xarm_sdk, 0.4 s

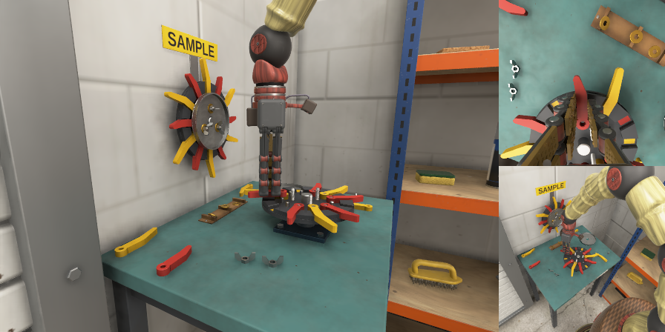R 611 -156 100, -1 0 -100, 41 -91 0, 16. Base. Camera 430 372 260, 39 -90 -21, -92 -39 0
arm.set_servo_cartesian([610.9, -155.6, 100.3, 179.9, 0.4, 24.5])
arm.set_gripper_position(100)
base.move(0.0, 0.0, 0.0)

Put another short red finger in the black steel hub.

arm.set_servo_cartesian([610.6, -155.9, 98.3, 179.9, 0.4, 24.4])
arm.set_gripper_position(64)
base.move(0.0, -0.1, 0.0)
